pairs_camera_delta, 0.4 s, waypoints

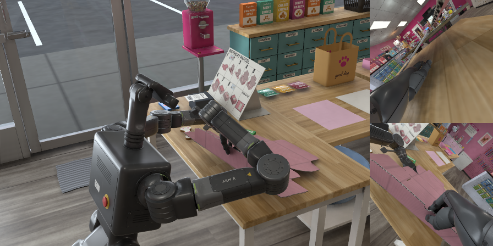R 168 102 1556, 5 89 45, 74 -34 59, 0, tips 16 39 124, 22 51 126, 4 51 123, -12 49 121, -27 47 109. L 256 156 1928, 25 95 19, -56 -2 83, 29, tips 56 -104 74, 27 -143 96, 4 -153 102, -17 -142 101, -41 -126 79. Base. Camera 1738, -5 -89 -45

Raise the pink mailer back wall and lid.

R: position x=-1 y=+6 z=+3 rotation rx=+0.1 ry=-0.2 rz=-0.3 grip=+1 thumb thumb_x=+0 thumb_y=+31 thumb_z=-15 index index_x=-4 index_y=-22 index_z=-10 middle middle_x=+1 middle_y=-3 middle_z=-2 ring ring_x=+0 ring_y=-1 ring_z=+0 little little_x=-1 little_y=+0 little_z=+0 | L: position x=+1 y=+0 z=-2 grip=+1 thumb thumb_x=+0 thumb_y=-1 thumb_z=+0 middle middle_x=-1 middle_y=+0 middle_z=+0 ring ring_x=+0 ring_y=-3 ring_z=-4 little little_x=+0 little_y=+0 little_z=+1 | base forward=+1 left=+0 turn_left=+0.0
